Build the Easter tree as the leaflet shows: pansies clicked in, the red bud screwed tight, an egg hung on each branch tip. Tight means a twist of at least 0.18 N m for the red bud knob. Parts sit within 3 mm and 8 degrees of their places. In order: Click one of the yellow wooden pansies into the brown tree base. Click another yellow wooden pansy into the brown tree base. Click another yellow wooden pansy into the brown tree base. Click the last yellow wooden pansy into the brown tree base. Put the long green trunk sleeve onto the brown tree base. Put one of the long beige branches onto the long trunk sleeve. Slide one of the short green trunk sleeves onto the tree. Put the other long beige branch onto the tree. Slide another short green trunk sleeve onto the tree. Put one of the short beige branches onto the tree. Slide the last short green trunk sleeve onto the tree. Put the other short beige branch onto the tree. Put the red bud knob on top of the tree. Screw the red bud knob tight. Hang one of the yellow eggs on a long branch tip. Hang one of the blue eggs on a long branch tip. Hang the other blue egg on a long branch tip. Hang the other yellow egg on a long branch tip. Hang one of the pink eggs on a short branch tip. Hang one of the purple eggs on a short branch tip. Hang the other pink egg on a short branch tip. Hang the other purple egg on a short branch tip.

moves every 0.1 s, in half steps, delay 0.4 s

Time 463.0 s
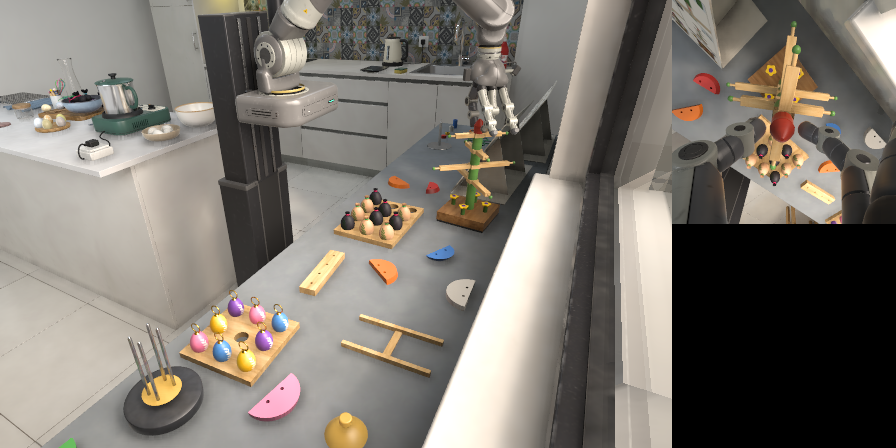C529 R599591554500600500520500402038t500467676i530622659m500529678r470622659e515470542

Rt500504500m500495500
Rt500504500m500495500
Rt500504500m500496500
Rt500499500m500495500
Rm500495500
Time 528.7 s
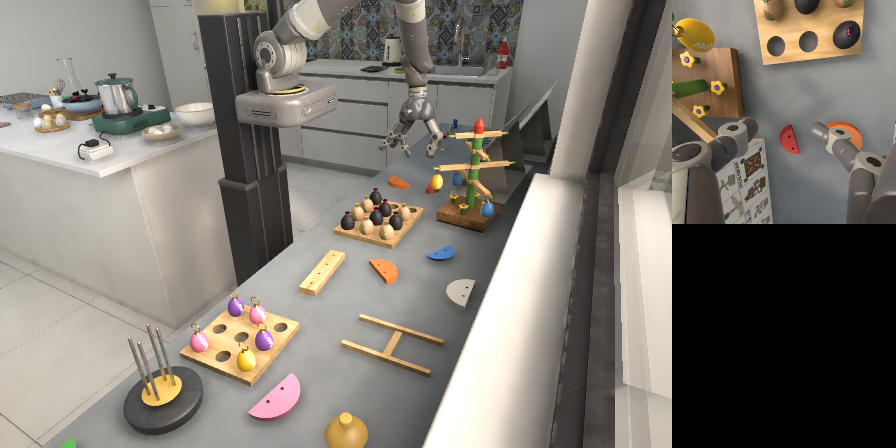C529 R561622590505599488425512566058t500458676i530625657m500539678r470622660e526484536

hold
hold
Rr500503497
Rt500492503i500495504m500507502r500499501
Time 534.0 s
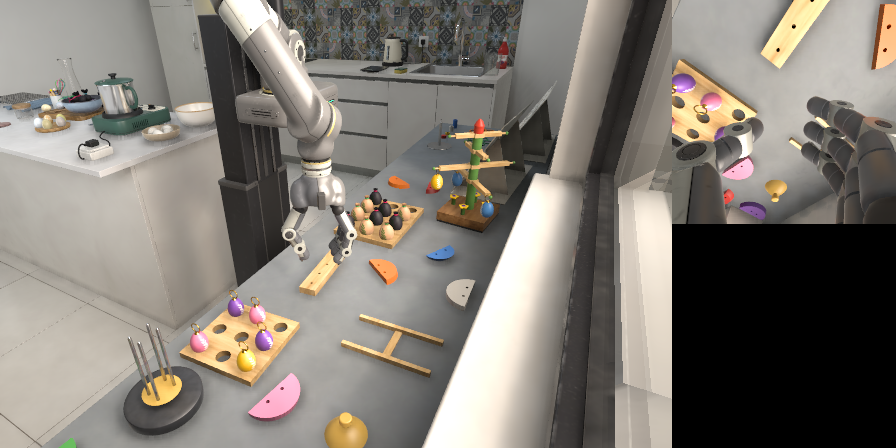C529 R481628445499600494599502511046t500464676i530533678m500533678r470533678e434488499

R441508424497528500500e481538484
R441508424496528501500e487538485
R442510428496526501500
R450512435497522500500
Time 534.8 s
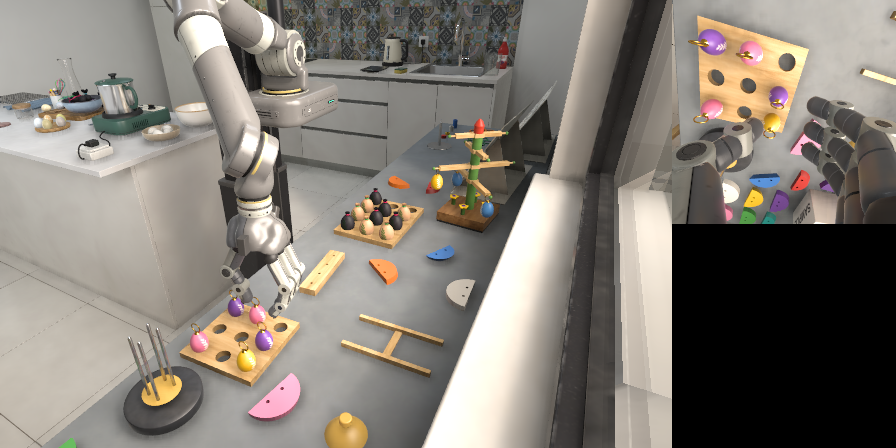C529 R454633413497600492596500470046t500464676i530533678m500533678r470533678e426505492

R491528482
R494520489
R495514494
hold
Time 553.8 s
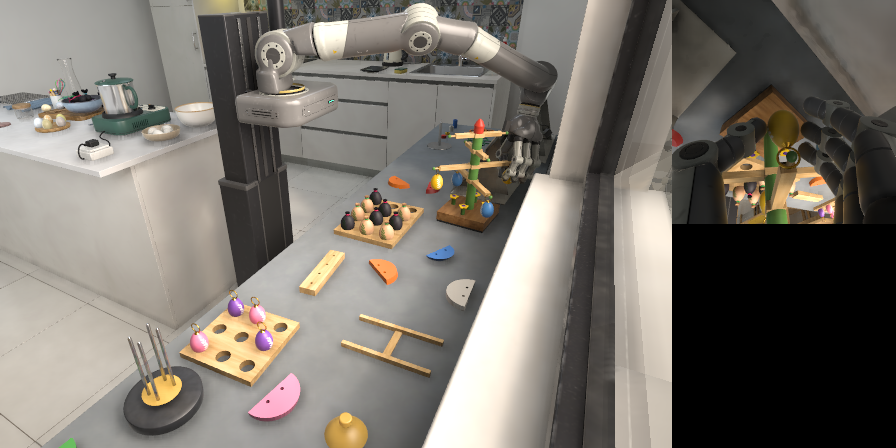C529 R628632558478595480521485403035t500470675i530527678m500528678r470527678e553528559

Rt500503500i500499500m500498500r500499500
Rt500503500i500499500m500497499r500499500
hold
hold
R499500498500506500500i500499500r500499500
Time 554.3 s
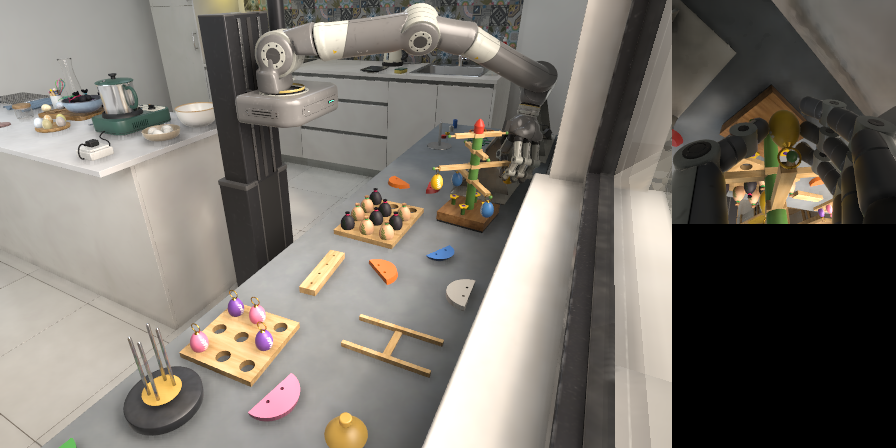C529 R628632558478595480521485403033t500471675i530525678m500528678r470525678e553528559

R499500498500512500500
R499500498500516500500
R500500500500516500500t500503499m500496499
R500500500500516500500
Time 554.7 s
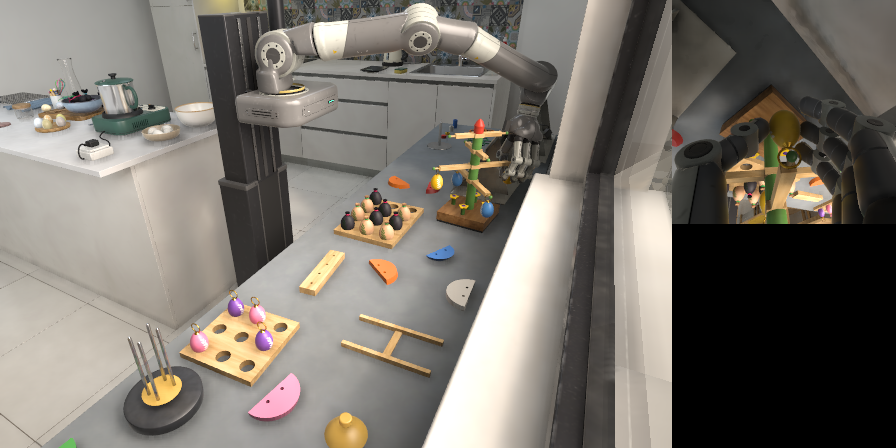C529 R628632558478595481519485403033t500472676i530525678m500528678r470525678e553529559

R500500500500514500500
hold
hold
hold
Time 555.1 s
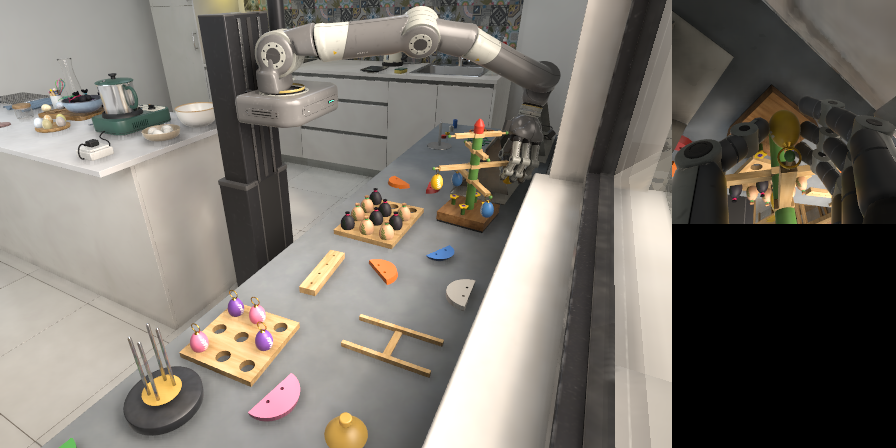C529 R628632558475595483507485401032t500472675i530524678m500528678r470524678e553531560

Rt500501500m500498500
Rt500499500m500499500
Rt500498500i500502500m500502500r500502500
Rt500497500i500503500m500503500r500503500
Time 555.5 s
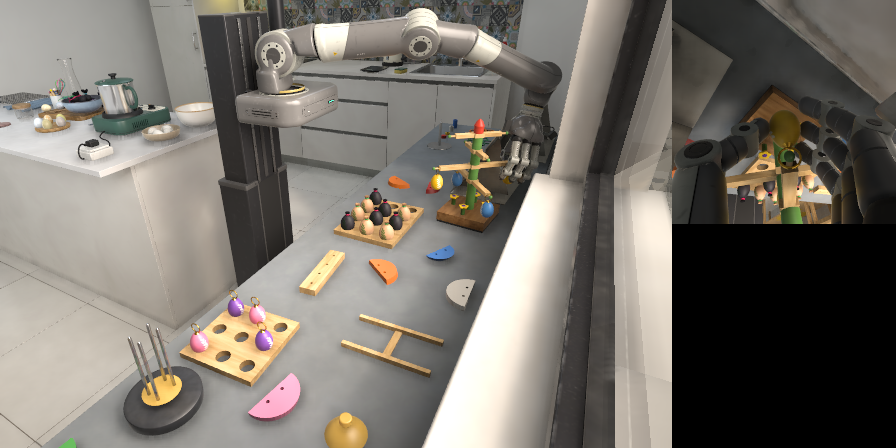C529 R628632558475596484504485401033t500471676i530524678m500528678r470524678e553531560

Rt500496500i500505500m500504500r500505500
Rt500492500i500510500m500508500r500510500
Ri500509500m500506500r500509500
Rt500494500i500507500r500507500
hold
Ri500502500r500502500
hold
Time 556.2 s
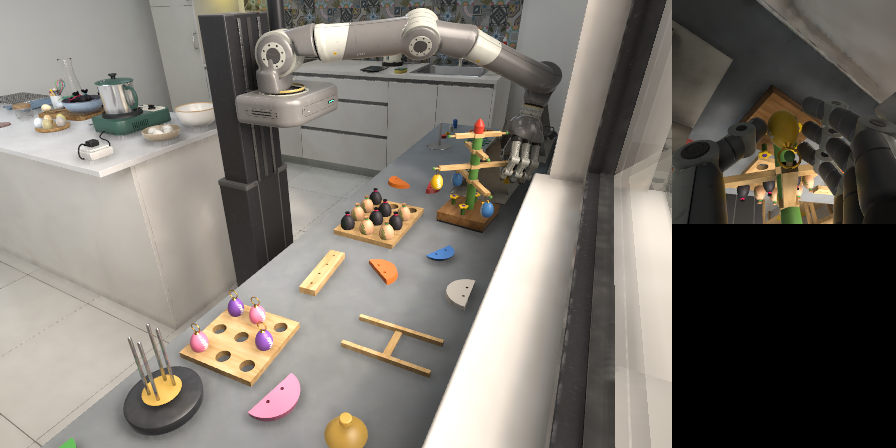C529 R628632558475596484504485401044t500466676i530531678m500534678r470531678e553531560

hold
hold
hold
R500498500
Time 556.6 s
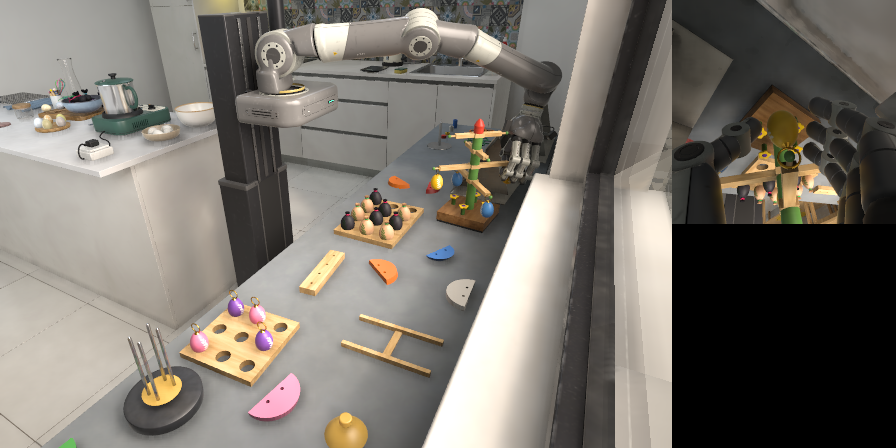C529 R628632558475596484504485401051t500462676i530536678m500536678r470536678e553531560

R502496499500498500500
R504494499499496498500
R506492501498496497500
R507488500498494497500
R510486497498492494500
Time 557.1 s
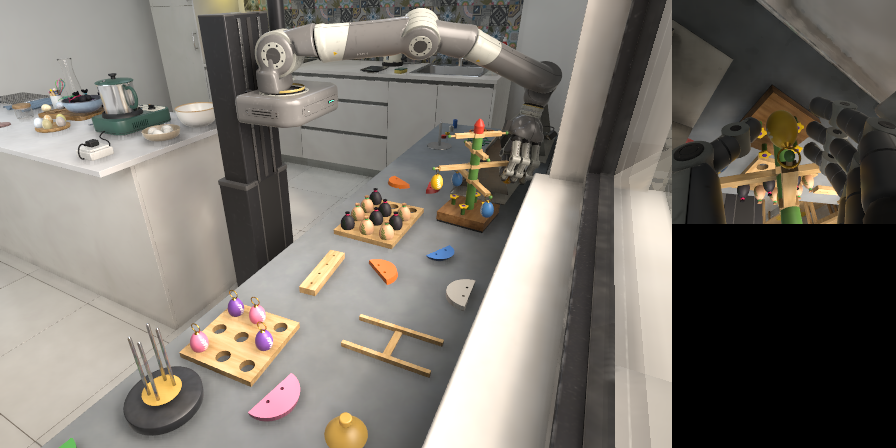C529 R628631558475596484505485401051t500462676i530536678m500536678r470536678e553531560

R513478498497492492500
R513468498496492491500
R512460499496492491500
R514452499496494491500
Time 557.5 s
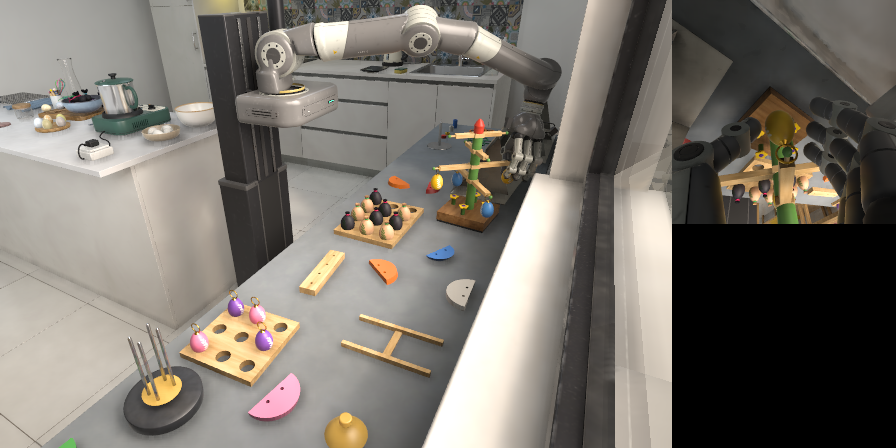C529 R630629557479596481509483402051t500462676i530536678m500536678r470536678e553528560

R513444498496496491500e488456491
R510440497496498491500e484452489
R506434498497498492500e482450493
R503428500498496494500e482450496
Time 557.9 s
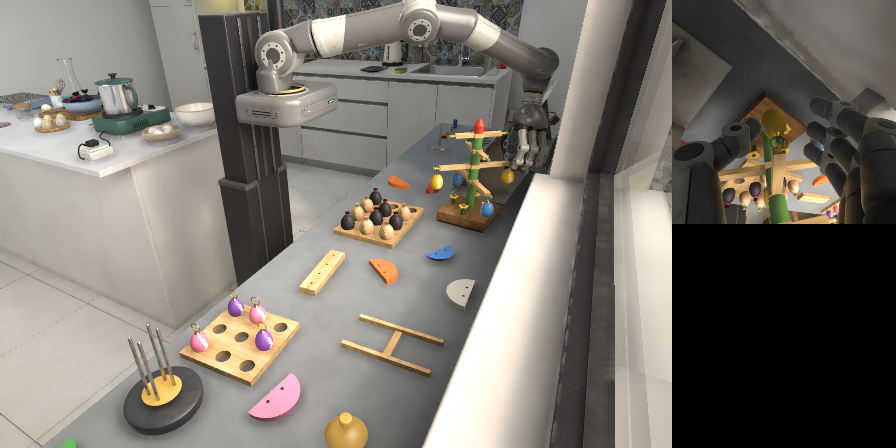C529 R634619557488596476513478403051t500462676i530536678m500536678r470536678e551519559

R497420502499496496500
R488416501502496496500
R482412499
R475410493502496499500
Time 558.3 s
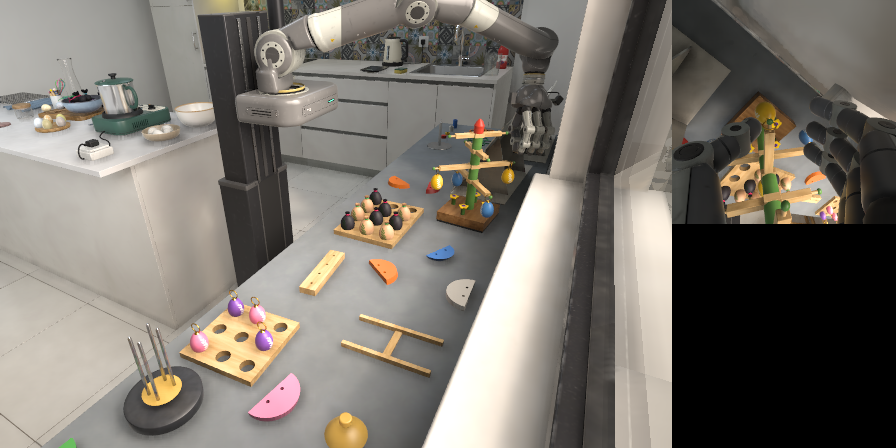C529 R635606557493596474514475404051t500462676i530536678m500536678r470536678e548508557

R458422474502494499500
R438440453501494502500e441430457
R428454439502494503500e434436451
R423464435502492503500e432440455
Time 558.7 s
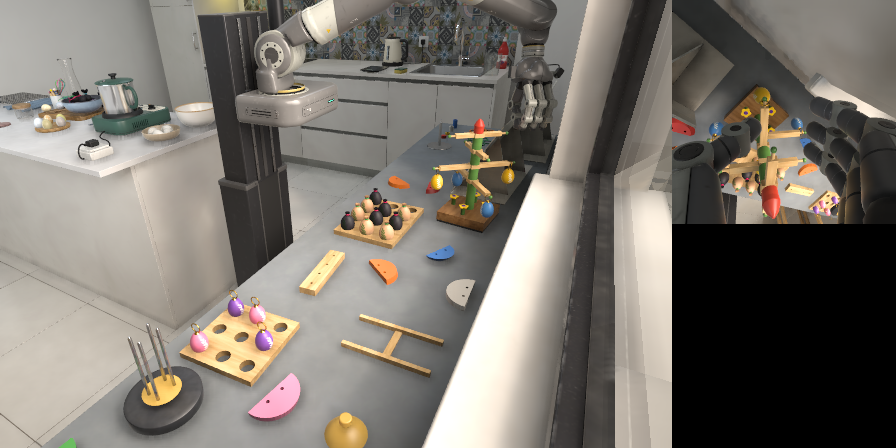C529 R632587556497597475516476404051t500462676i530536678m500536678r470536678e540494555

R421472437501490504500e430442459
R420480435501488504500
R420494435504486505500
R420506439504484505500
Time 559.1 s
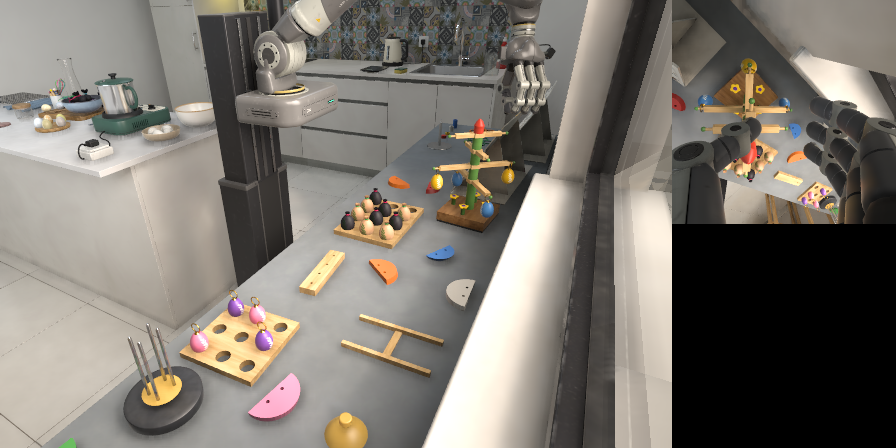C529 R617576545498597476522477405051t500462676i530536678m500536678r470536678e525478546

R417510442504484505500
R414512444504484505500e433470477
R416512443504482505500e435474479
R416514440502482506500e437476485
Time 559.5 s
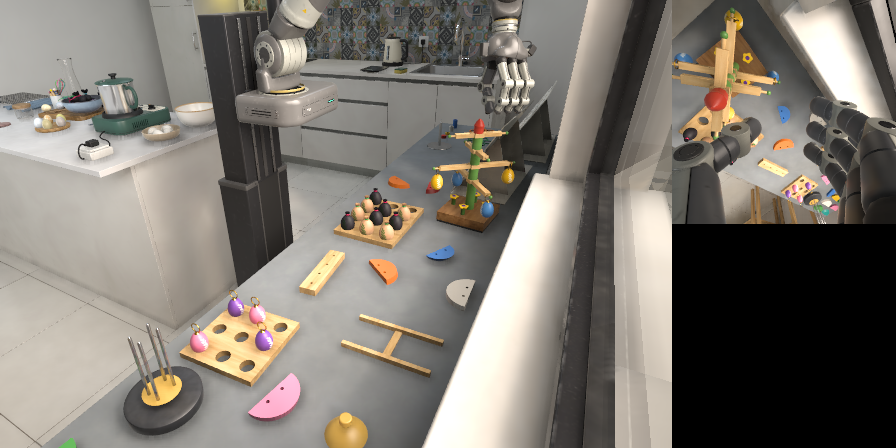C529 R599574531499597477533478408051t500462676i530536678m500536678r470536678e510467539

R418514439502482506500e440478489
R417514442504482505500e441480491
R416512440502482503500e441480494
R414510441502482503500
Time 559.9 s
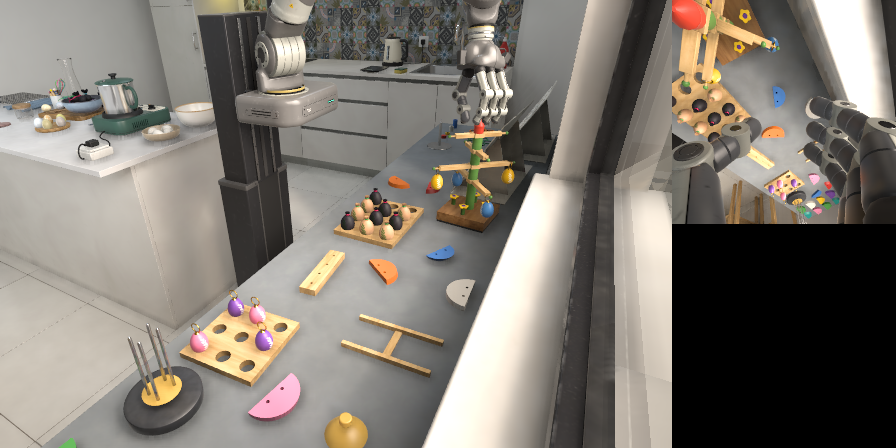C529 R580577519499598478546481413051t500462676i530536678m500536678r470536678e495461535

R416510443504482505500
R417512442504484505500
R420512442502484503500
R418514443501482504500
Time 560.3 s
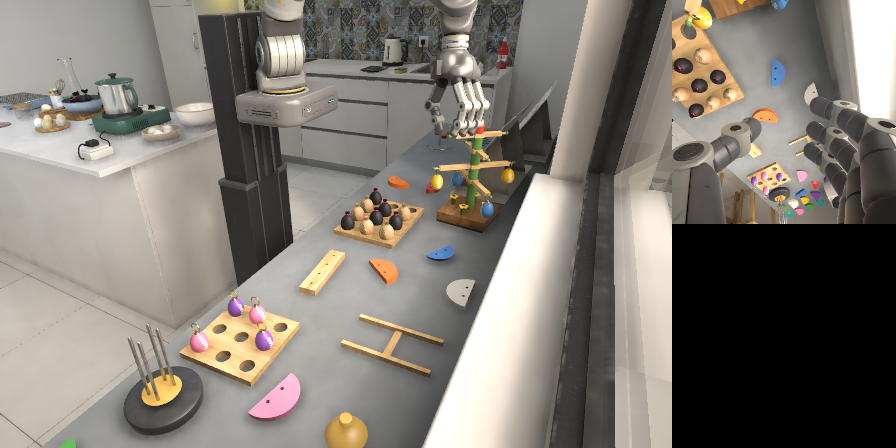C529 R559580504499598480560485421051t500462676i530536678m500536678r470536678e481456535

R417514445501482504500e454498492
R418516443502482503500
R416520443502482503500
R414524447504484505500
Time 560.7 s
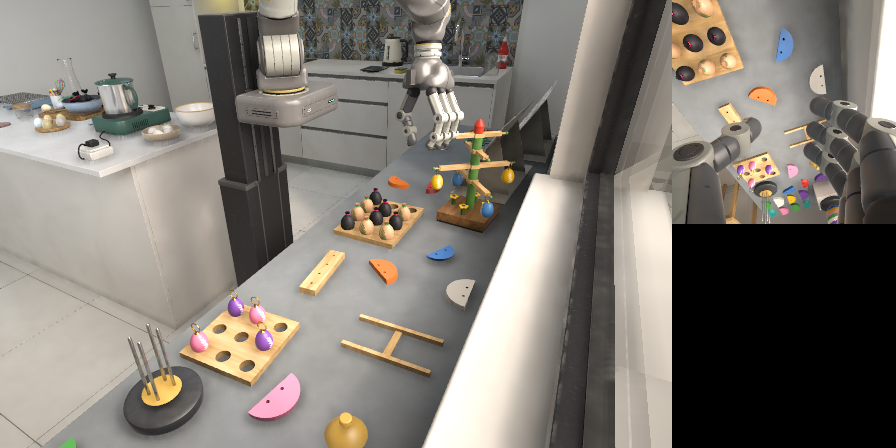C529 R543583493499598482569487429051t500462676i530536678m500536678r470536678e471454535

R415524448502484503500
R415526446501482504500
R415528446501484504500
R416530447502484503500e454518472
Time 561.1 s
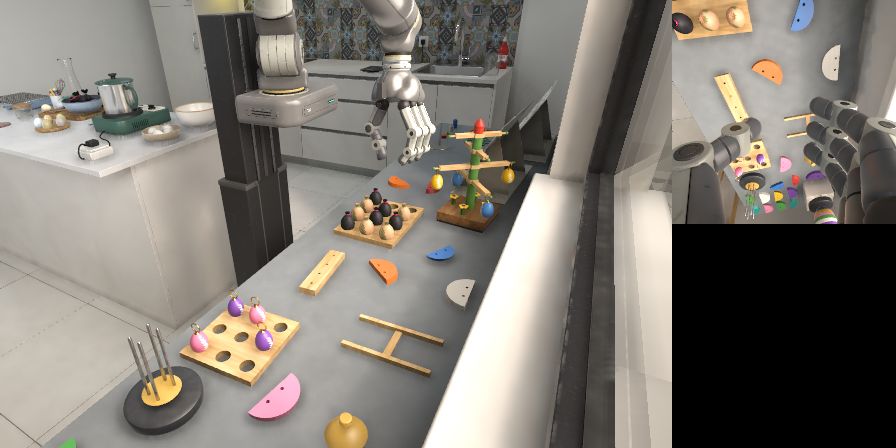C529 R524587482499599484579491439051t500462676i530536678m500536678r470536678e461454533

R415532446501484502500e449522468
R416534443501484502500e452524468
R417534445501484502500e453528467
R421534447500484503500e453530470
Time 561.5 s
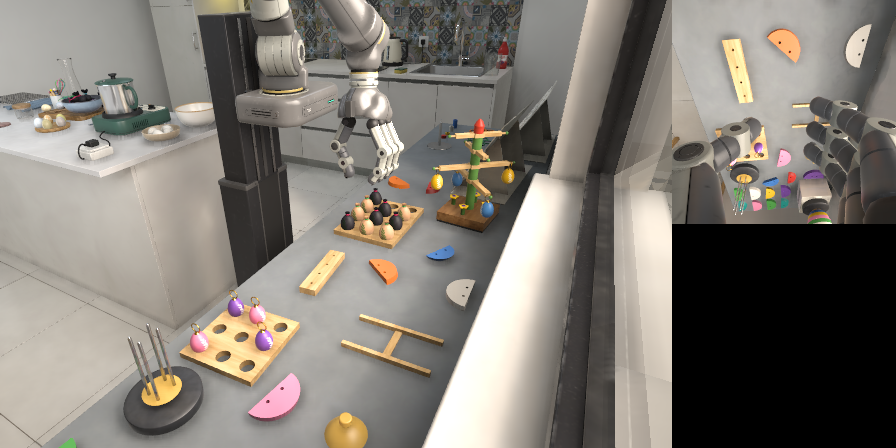C529 R505593470499599486586493450051t500462676i530536678m500536678r470536678e452457528

R419536448500484503500
R419538451501484502500
R422538451501484502500
R423538453502484503500
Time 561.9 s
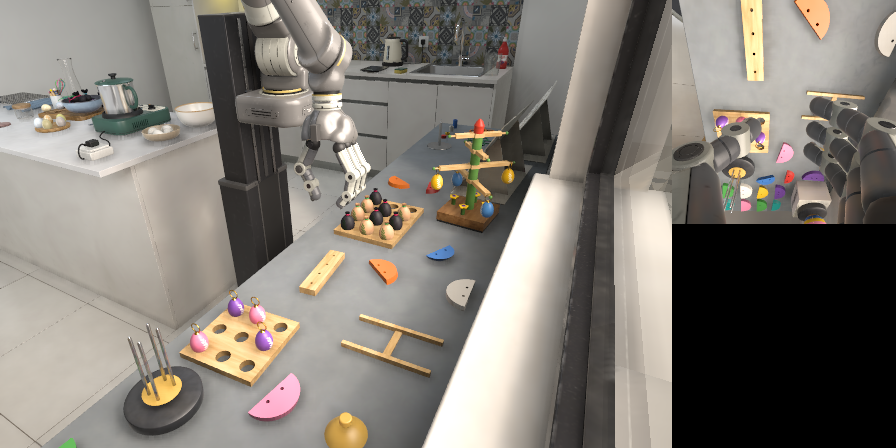C529 R487601458500599487592495461051t500462676i530536678m500536678r470536678e440463521

R422536451500484503500
R418536449500484503500
R418536449501484502500e449548478
R418536449501484502500e449552478
